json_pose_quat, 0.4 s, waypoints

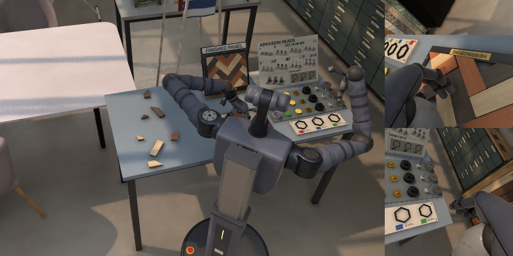R 572 -254 361, 0 0 -100, 100 0 0, 96, tips 15 -12 123, 21 106 124, 4 106 125, -13 107 122, -28 104 102. L 445 197 60, 1 0 -100, -13 99 0, 47, tips 15 -16 124, 24 -78 125, 7 -78 125, -10 -40 66, -21 -39 60. Base. Camera -1034 -210 1530, 63 29 -72, 47 -88 5
{"right": {"position": [0.572, -0.254, 0.361], "rotation": [0.000, -0.707, -0.707, 0.001], "gripper": 0.096, "thumb": [0.015, -0.012, 0.123], "index": [0.021, 0.106, 0.124], "middle": [0.004, 0.106, 0.125], "ring": [-0.013, 0.107, 0.122], "little": [-0.028, 0.104, 0.102]}, "left": {"position": [0.445, 0.197, 0.060], "rotation": [0.003, -0.067, 0.998, 0.000], "gripper": 0.047, "thumb": [0.015, -0.016, 0.124], "index": [0.024, -0.078, 0.125], "middle": [0.007, -0.078, 0.125], "ring": [-0.010, -0.040, 0.066], "little": [-0.021, -0.039, 0.060]}, "base": [0.000, 0.000, 0.000]}

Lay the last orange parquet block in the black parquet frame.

{"right": {"rotation": [0.000, -0.707, -0.707, 0.000]}, "left": {"position": [0.339, 0.307, 0.061], "rotation": [-0.001, -0.134, 0.991, 0.000], "thumb": [0.016, -0.016, 0.124], "little": [-0.021, -0.039, 0.059]}}
